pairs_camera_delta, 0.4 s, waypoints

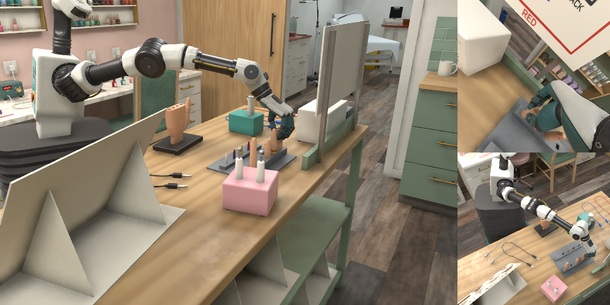R 171 -61 1271, 0 93 38, 93 14 -34, 9, tips 15 33 124, 21 54 125, 4 60 126, -13 51 122, -28 53 109. Base. Camera 503, 1 -93 -38

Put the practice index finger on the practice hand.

position x=+0 y=-4 z=-2 grip=-9 thumb thumb_x=+2 thumb_y=+14 thumb_z=-5 index index_x=-1 index_y=-7 index_z=-3 middle middle_x=+1 middle_y=-9 middle_z=-3 ring ring_x=+0 ring_y=+0 ring_z=+0 little little_x=+0 little_y=+0 little_z=+0 | base forward=+0 left=+0 turn_left=+0.0
